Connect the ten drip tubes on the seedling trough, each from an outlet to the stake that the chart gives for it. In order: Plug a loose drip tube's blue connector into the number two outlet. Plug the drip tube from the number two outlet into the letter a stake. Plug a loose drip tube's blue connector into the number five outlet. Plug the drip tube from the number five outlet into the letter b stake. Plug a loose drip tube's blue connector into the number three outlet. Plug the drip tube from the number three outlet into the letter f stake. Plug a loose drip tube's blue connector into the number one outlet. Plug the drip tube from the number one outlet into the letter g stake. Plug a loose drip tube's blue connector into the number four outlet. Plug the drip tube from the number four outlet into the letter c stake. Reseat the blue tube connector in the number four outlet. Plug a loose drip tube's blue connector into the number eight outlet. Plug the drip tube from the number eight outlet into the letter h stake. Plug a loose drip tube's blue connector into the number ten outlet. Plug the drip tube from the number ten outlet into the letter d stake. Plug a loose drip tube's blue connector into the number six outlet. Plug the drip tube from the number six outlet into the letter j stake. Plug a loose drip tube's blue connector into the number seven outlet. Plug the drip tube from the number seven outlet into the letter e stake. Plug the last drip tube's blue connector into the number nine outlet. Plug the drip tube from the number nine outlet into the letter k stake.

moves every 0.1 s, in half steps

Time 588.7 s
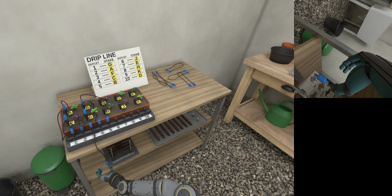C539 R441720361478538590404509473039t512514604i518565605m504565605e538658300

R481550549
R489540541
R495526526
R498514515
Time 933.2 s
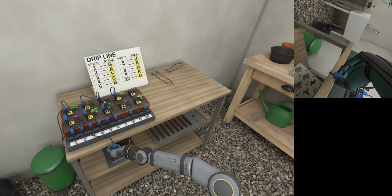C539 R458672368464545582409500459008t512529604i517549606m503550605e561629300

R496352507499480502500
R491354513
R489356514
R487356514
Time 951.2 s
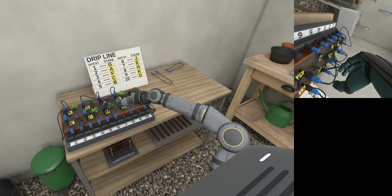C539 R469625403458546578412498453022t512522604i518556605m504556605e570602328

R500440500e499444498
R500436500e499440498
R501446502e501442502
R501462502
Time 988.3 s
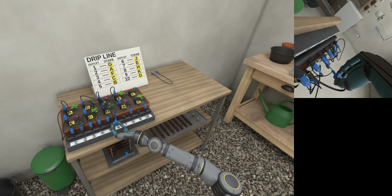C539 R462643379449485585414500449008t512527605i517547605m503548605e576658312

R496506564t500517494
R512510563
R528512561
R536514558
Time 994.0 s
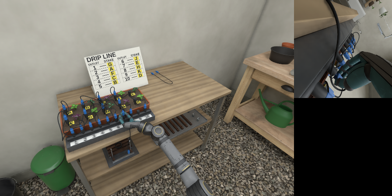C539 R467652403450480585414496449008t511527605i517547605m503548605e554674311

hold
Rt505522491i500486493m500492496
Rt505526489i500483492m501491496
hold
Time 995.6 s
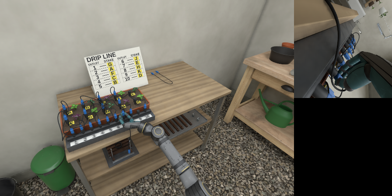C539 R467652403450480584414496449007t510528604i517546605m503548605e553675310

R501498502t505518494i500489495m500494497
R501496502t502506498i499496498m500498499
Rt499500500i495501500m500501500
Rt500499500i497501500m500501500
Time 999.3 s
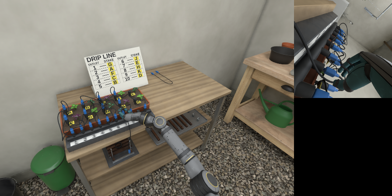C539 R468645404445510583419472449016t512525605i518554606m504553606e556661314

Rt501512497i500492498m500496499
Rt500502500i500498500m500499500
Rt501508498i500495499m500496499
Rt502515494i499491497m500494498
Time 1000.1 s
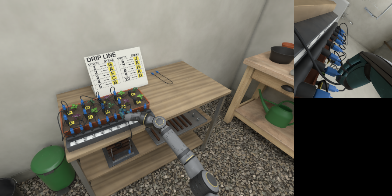C539 R468645404445510583418472449000t513535602i518547604m503548604e556661314

Rt503519491m501493497
Rt503520491i498486494m501493497
Rt502514494i498491496m500495498
Rt500507498i498495498m500497499
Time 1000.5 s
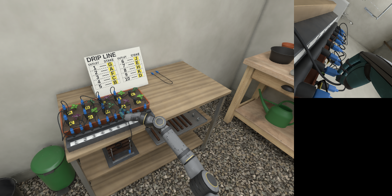C539 R468645404445510583418472449000t513535603i518548604m504548605e556661314

hold
Ri499494498
hold
Rt501508497
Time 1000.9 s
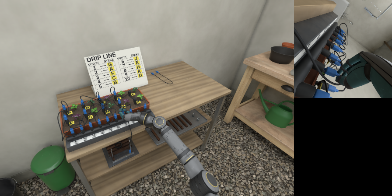C539 R468645404445510583418472449001t513534603i518548604m504548605e556661314

Rt501510496i500493497m500495498
R500502500t502511496i500492497
R502506499
R502508499
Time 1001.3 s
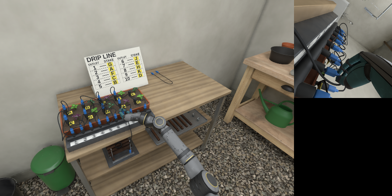C539 R468645404445510583419472449001t513534603i518547604m504548605e556661314

R502512501t502513495i499491497m500495498
R501514502t502516492i498488495m500494497
R501516502t503519491i498486494m500492497
R499516502t504522489i499483493m501491496
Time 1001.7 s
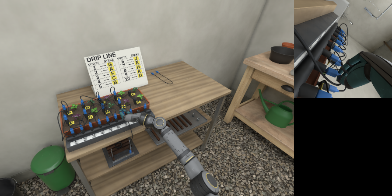C539 R468646404445509583419472449000t511536602i516548605m503547605e556661314

R499516502t505524487i500481491m501490495
R499518502t506526485i501479490m501489494
R499518502
R501520502
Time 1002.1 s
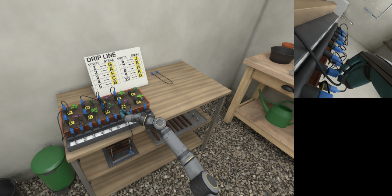C539 R468647404445509583419472449000t510537602i518548605m502547605e556662314

R501522502
Ri498479489
hold
hold
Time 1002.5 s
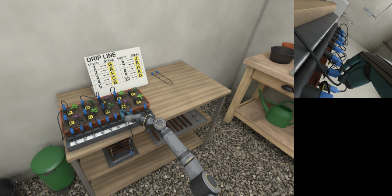C539 R468647404445509583419472449000t509537602i518548605m502546604e556662314

hold
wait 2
R501518504
R502518506
hold
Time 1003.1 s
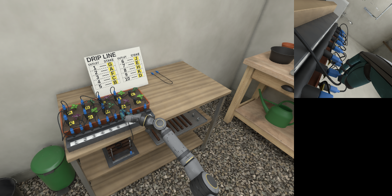C539 R468647404445509583419472449000t509538602i518548605m502546604e556663314

R504518507
R504520507
hold
R504522505
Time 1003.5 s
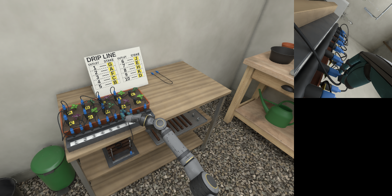C539 R468648404445509583419472449000t509537602i518548605m502546604e556663314

R501518504
hold
R501520504
hold
hold
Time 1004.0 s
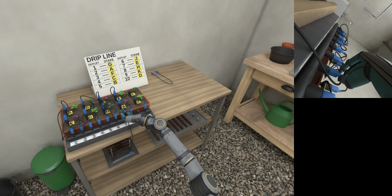C539 R468648404445509583419471449000t509538602i518549605m502546604e556663314

R501510504
R501502504
R501496504
R501494504
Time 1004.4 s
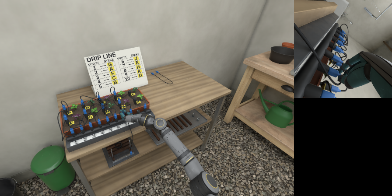C539 R468647404445509583419472449000t509537602i518548605m502546604e556662314

R501494504
hold
hold
hold
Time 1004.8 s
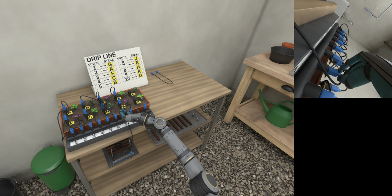C539 R468647404445510583419472449000t510537602i518548605m502545604e556662314

hold
hold
R502494499
hold
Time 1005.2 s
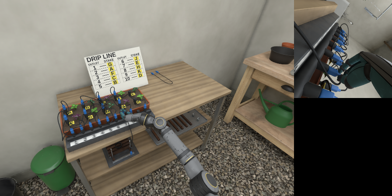C539 R468647404445510583419472449000t511537602i518548605m502545604e556661314

hold
R504494499t505523488i498480491m502492497
Rt504516493i498485494m502495498
Rt503510496i499489496m501497499
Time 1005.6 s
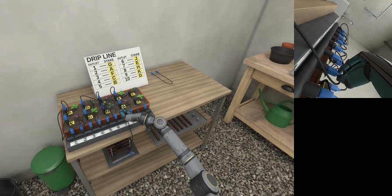C539 R468646405445510583418472449000t512537603i518548606m504545605e556661314

Rm500496498
Rt502511496
hold
hold
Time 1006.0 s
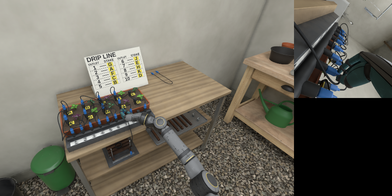C539 R468646404445510583418472449000t513536603i519548606m503544604e556661314

hold
hold
R499496498
hold
hold
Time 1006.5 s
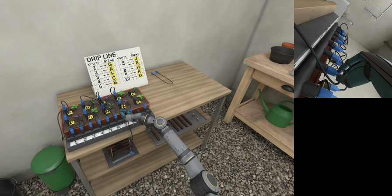C539 R468646404445510583418472449000t513536603i519548606m503544604e556661314

hold
R502494499
R502492499
hold
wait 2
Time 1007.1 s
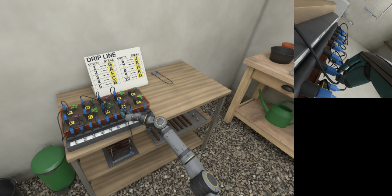C539 R468646404445510583418472449000t514536603i519548606m503542603e556661314

R501494498
hold
hold
hold
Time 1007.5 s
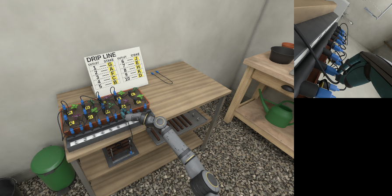C539 R468646404445510583418472449000t514536603i519548606m503541603e557661314

hold
hold
R501494498
R501492498
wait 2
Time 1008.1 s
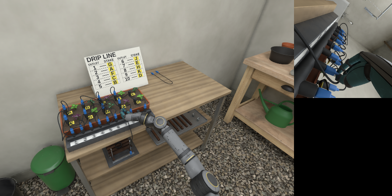C539 R468645404445510583418472449000t514536603i519548606m503541603e557661314

Rt500515494i498487495m500499500
Rt501518491i498484493m500498499
Rt501521489i497482492m500497498
Rt501520490i496483493m500497499
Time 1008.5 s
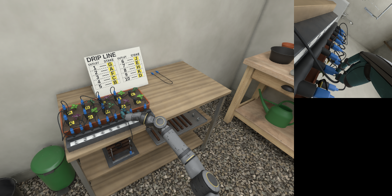C539 R468645404445510583418472449000t515537603i523548606m503539602e557661314

Rt499512495i494489496m500501501
Rt499511496
Ri499487495
hold
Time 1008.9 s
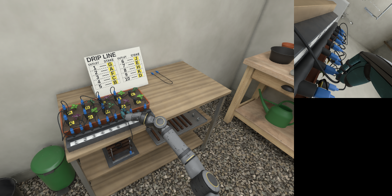C539 R468645404445510583418472449000t514538603i518549606m503540603e557661314

Rt500509497i499489496m500501501
R501498498t499503499i499492498m500503502
Rt499492501i500501499m500510502
Rt498485501i500507499m500513502
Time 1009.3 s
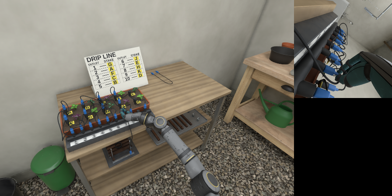C539 R468645404445510583418472449001t514533604i517549606m503545604e557661314

Rt498485500i500509498m500514501
Ri500508500
Rt500496500i500503500m500504500
hold
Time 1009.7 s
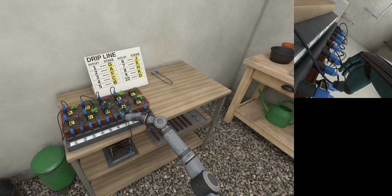C539 R468645404445510583418472449023t512521604i517557605m503556605e557661314

Rt500501500i500499500
Rt500501500
hold
hold
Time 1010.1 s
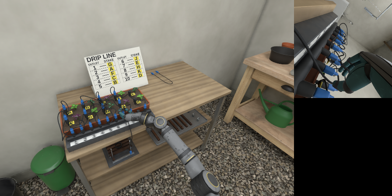C539 R468645404445510583418472449022t513522604i517556605m503556605e557661314

hold
hold
R501502502
hold
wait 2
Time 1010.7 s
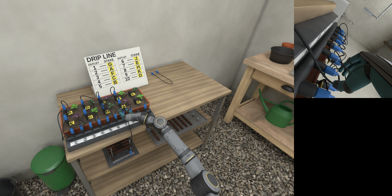C539 R468645404445510583419472449021t513522604i517556605m503556605e557661314

R501500502
hold
hold
R501498498
R509498487
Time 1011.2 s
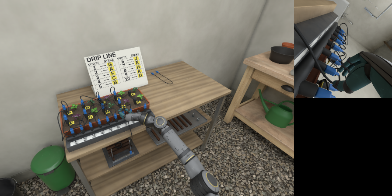C539 R468645404445510583419472449021t513522604i517556605m503556605e556661314

R519498472
R533498451501500498500
R544496431500500494500t500498500i500502500m500502500
R551496412502502485500
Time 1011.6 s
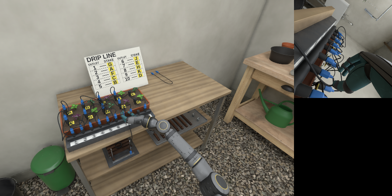C539 R473645397446510583418474450023t512521604i517557605m503557605e566663313

R553500397503502474500t500497500i500503500m500503500
R553506391501502462500i500503500m500503500
R550520392502502456500t500497500i500503500m500503500
R542548409498504457500
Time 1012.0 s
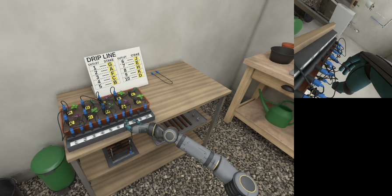C539 R481646381449518584414490451029t512519604i518561605m503560605e586652308

R532576430496504464500
R521602456493502475500
R513616480491500484500
R508624493489500491500
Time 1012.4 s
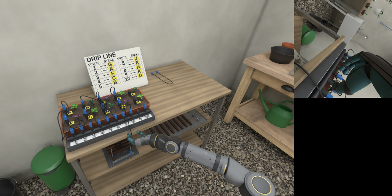C539 R484658374454526585412499452031t512518604i518561605m503561605e593641304

R508628498490500493500
R507628496490500493500
R508626493490500495500
R507618494492500494500
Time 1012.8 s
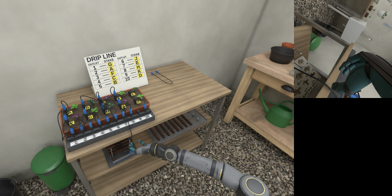C539 R485680374455533583412500452031t512518604i518561605m503561605e593650304

R507610494493500496500
R503590495493500496500
R501570498
R500544500
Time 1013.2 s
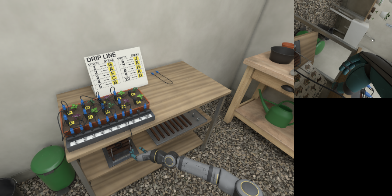C539 R486694373455536582412500452031t512518604i518561605m503561605e593659304

R500524500498500499500
hold
hold
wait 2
R500504500
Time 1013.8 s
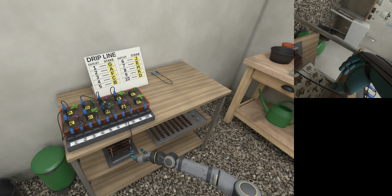C539 R486696373455537581412500452031t512518604i518561605m503561605e592661304

R500516500e500514500
R501536502e500532500
R501556502e500552500
R501566502e500564500
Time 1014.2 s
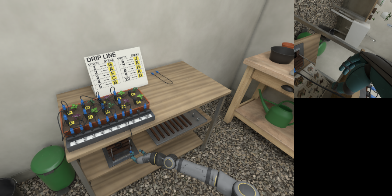C539 R486700373455537581412500452031t512518604i518561605m503561605e592664304

R500566500e500566500
R502556499e502558499
R502538499e501540502
hold
